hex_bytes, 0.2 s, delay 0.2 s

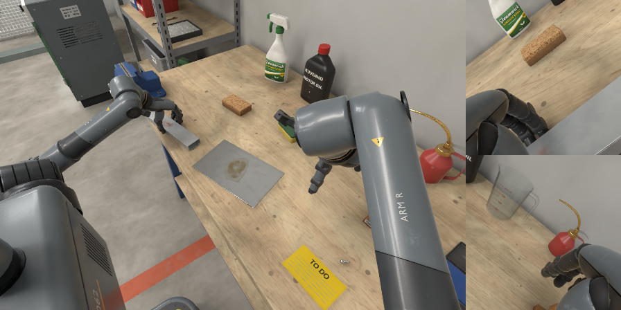R 195 435 343, 0 100 0, 85 0 53, 96, tips 17 -13 122, 29 106 124, 6 107 125, -18 107 121. L -255 613 735, 1 100 0, -70 1 -71, 47, tips 17 -13 124, 26 -76 125, 6 -77 125, -15 -77 121. Camera 1535, -3 73 68, 100 4 0

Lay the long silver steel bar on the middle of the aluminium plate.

8058028028008008000008008008008008008008008008008008008008697F4706800800800ABA800800800800800800800800800800800800
